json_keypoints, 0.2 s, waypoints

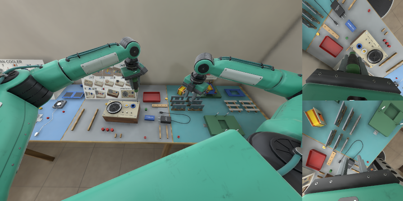R 424 -373 188, 0 0 -100, -94 -34 0, 30. L 579 -97 232, 0 1 -100, -19 98 1, 29. Base. Head -20 49. Camera 129 -29 615, 62 -23 -75, -34 -94 0
{"right": {"points": [424.8, -373.7, 308.2, 447.8, -364.8, 188.1, 400.8, -381.8, 188.3]}, "left": {"points": [578.9, -98.3, 352.0, 574.4, -73.1, 232.3, 583.6, -121.0, 231.8]}, "base": [0.0, 0.0, 0.000], "head": [-0.351, 0.849]}

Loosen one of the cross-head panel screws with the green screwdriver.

{"right": {"points": [424.8, -373.8, 307.9, 447.7, -364.9, 187.9, 400.7, -381.9, 188.0]}, "left": {"points": [578.9, -98.1, 351.0, 582.6, -87.3, 231.1, 576.5, -106.4, 230.9]}, "base": [0.0, -0.3, 0.000], "head": [-0.352, 0.849]}
